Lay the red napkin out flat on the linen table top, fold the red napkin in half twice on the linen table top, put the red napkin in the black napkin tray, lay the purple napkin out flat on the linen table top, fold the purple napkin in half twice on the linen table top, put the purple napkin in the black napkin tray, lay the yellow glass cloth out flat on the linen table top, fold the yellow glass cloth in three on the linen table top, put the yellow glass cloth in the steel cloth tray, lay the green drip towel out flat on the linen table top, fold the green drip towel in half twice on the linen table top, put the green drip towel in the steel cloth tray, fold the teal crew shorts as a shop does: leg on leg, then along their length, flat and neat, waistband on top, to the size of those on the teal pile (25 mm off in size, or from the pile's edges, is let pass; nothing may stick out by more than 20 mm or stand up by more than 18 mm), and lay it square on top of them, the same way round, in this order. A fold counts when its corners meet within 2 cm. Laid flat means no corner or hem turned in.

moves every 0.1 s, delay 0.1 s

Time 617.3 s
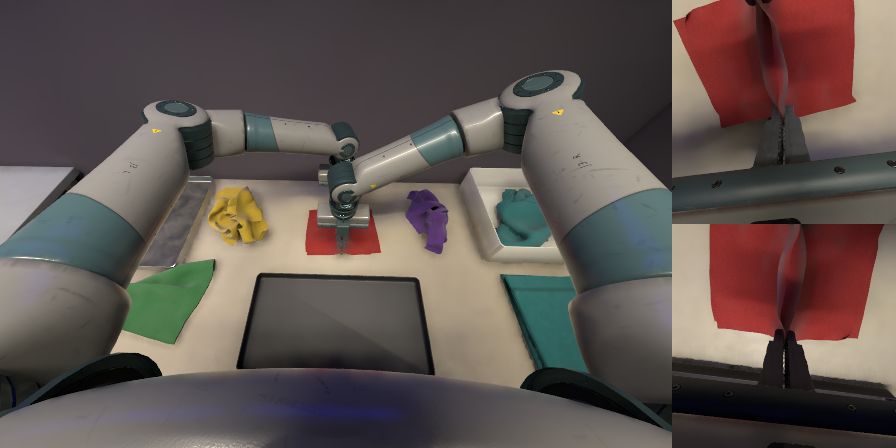C556 R503662343500600500600500497004e578555342 L502662379500600501400500503004e429568344

L500495499
hold
hold
hold
R500492499 L500492499
R500484499 L500483499
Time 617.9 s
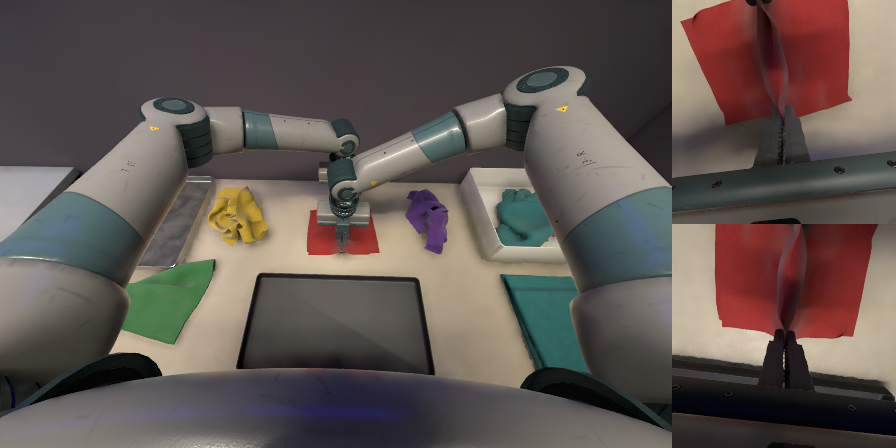C556 R503661343500600500600500497004e578554342 L503661379500600500400500503004e429567345

R499472498 L500471499
R499463498 L499463498
R499457498 L499458498
R496455497 L497456497
R487457496 L488457496
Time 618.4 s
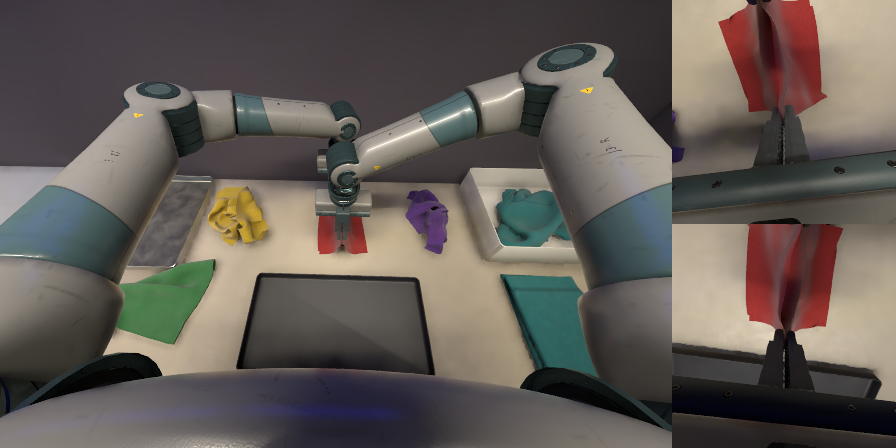C556 R503648343499600501600501497004e580547341 L502648379500600501400500503004e427561345

R474460494 L476460495
R458467493 L460467494
R445475492 L448475492
R436484491e440495504 L439484492e446488485
R434491492 L435490492
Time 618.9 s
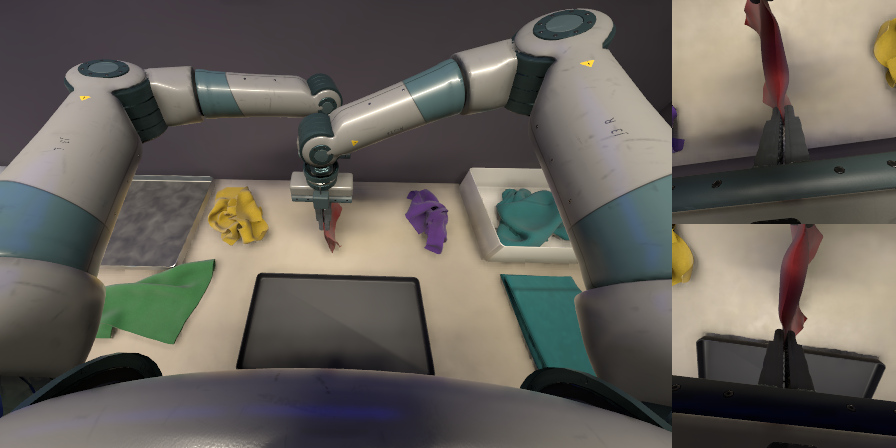C556 R488634341500600500600500497004e571538342 L489634377500600501400500503004e414552343

R433496492 L434495492
R434499492 L435497492
R434501492 L434500492
R436502493 L435501493
R445502494 L444501494e459500476
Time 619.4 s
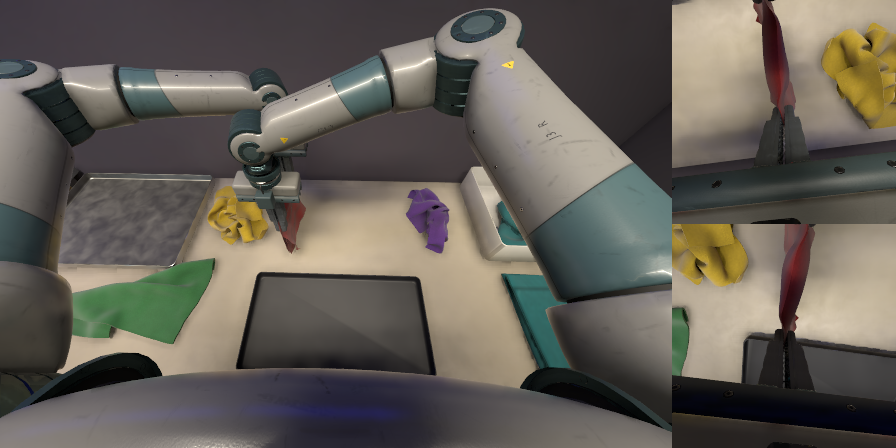C556 R461632338500600500600500497004e545538342 L462631374501600501400501503004e391549334

R458502495 L457501495
R475501496 L475501496
L489500498
hold
hold
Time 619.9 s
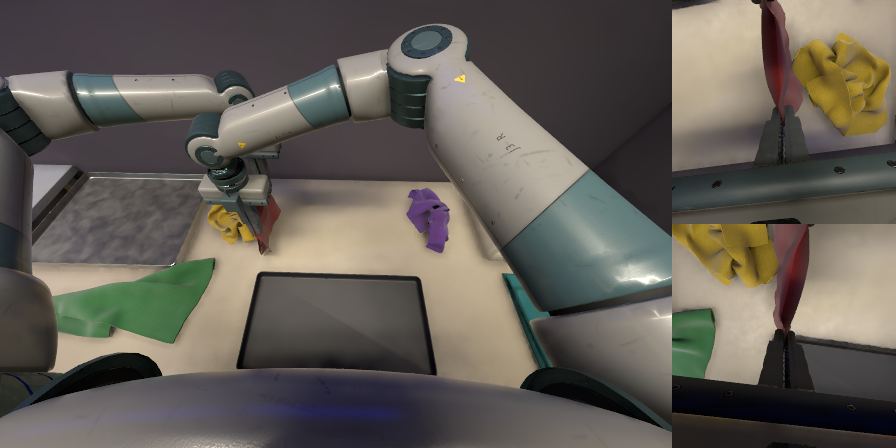C556 R448632337500600500600500497004e530541339 L448632373500600501400500503004e378548327

hold
hold
hold
hold
hold
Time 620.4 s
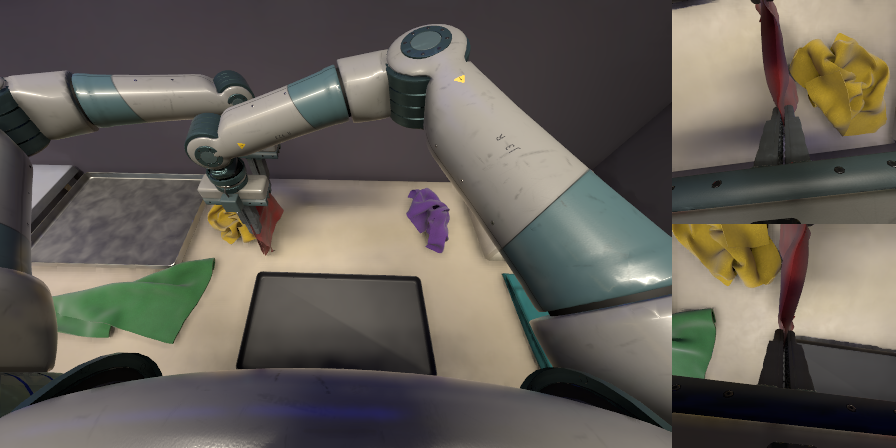C556 R447632337500600500600500497004e529541339 L448632373500600500400500503004e378548327

hold
hold
hold
hold
hold
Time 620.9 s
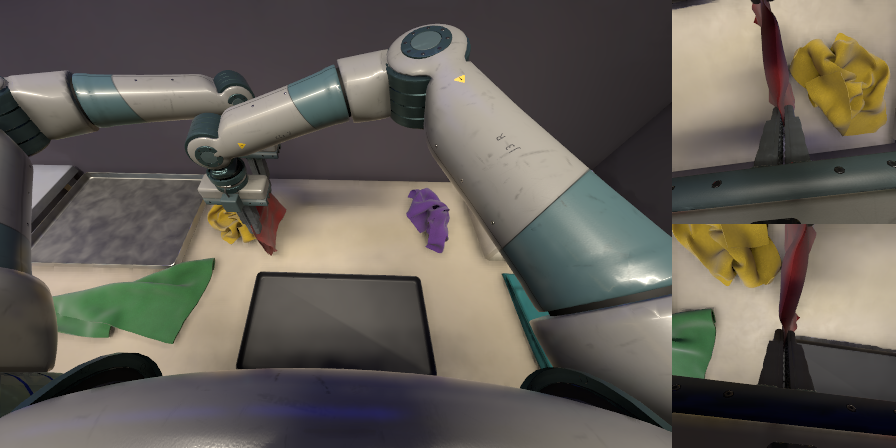C556 R447632337500600500600500497004e529541339 L448632373500600500400500503004e378548327

hold
hold
hold
hold
hold
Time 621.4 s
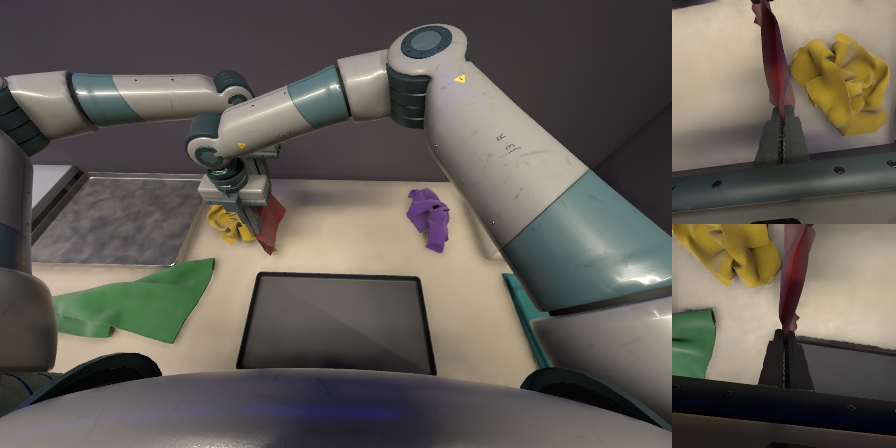C556 R447632337500600500600500497004e529541339 L448632373500600500400500503004e378548327

hold
hold
hold
hold
hold
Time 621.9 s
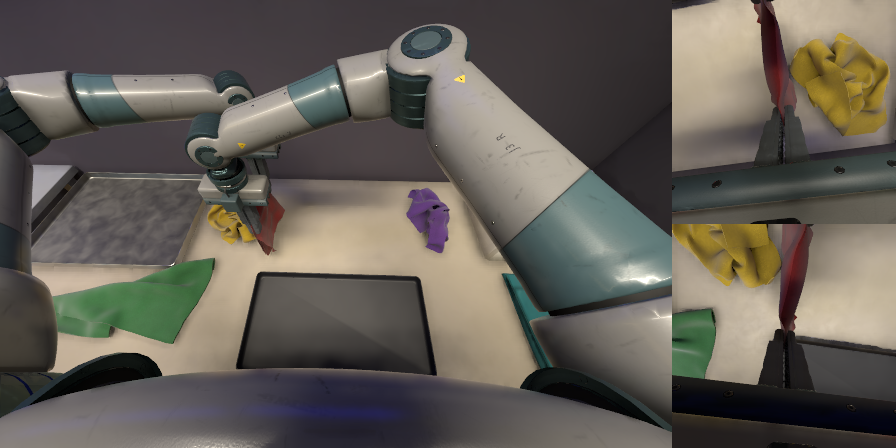C556 R447632337500600500600500497004e529541339 L448632373500600500400500503004e378548327

hold
R505503499500500502500 L505503498500500503500
R510508499500500505500e518504505 L510508498500499506500
R519515499500500509500 L519514498500499510500
R525519499500500512500 L525519499501499512500
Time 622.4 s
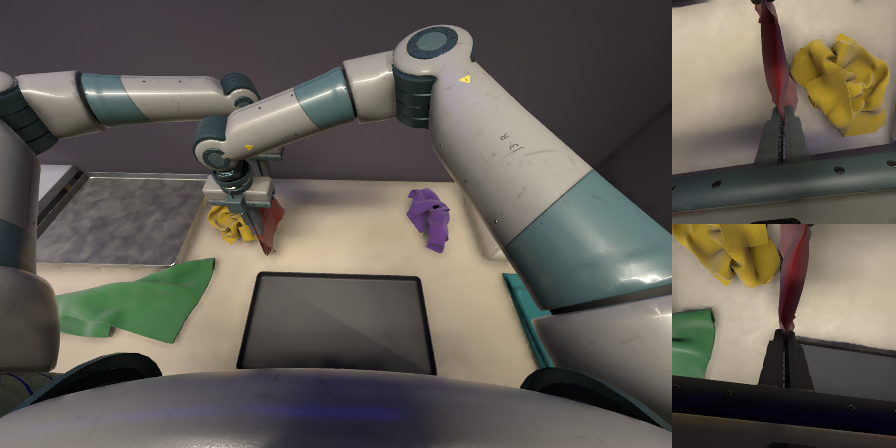C556 R449634337497600500600503497004e532541339 L450633373497600500400497502004e380548328

R531520498500500514500 L530521499501500514500
R532520497500500514500 L532521499501500514500e555506527
R532518497500500514500 L533520498501500514500
R532517497500500513500 L533518498501500513500
R533518497500500513500 L533519497501500513500
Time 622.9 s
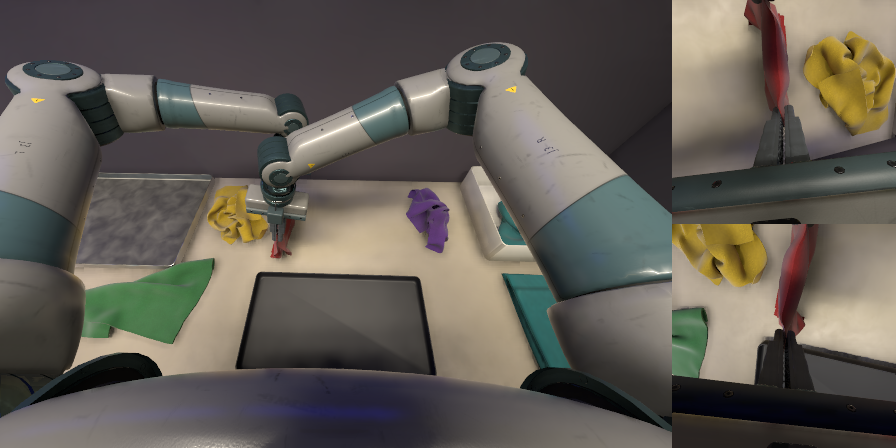C556 R460642336478598501597522497004e553547343 L461642372478597501403478502004e399551338

R533518497500500512500 L533519498501500512500
R533520497500500512500 L533520498501500512500
R533520497501500512500 L533520498501500512500
R532521497501500512500 L532520498501500512500
R532521496500500512500 L532521498501500512500
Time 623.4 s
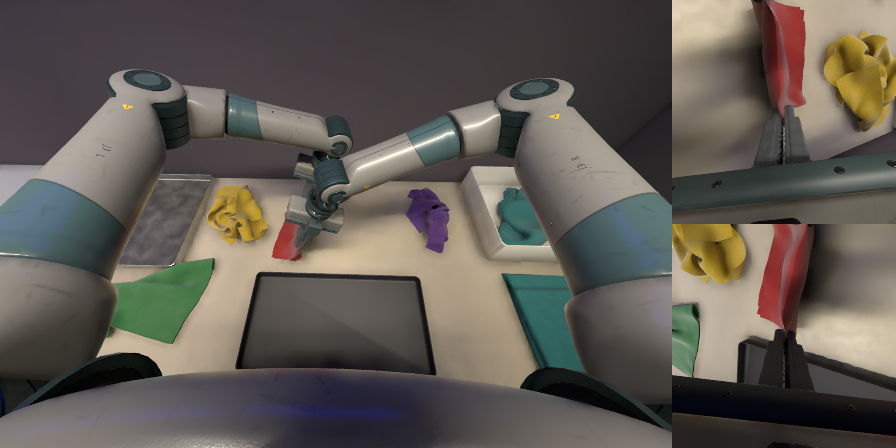C556 R474650336461592501592539497004e577558342 L474651372461592501408461502004e423557345

R532521497500500511500 L532520499501500511500
R532520498500500511500 L532520498500500511500e564521496
R532520498501500511500 L533519498501500510500
R533519498501500510500e547518476 L533518498501501510500
R533517498500500510500 L534516498501501510500
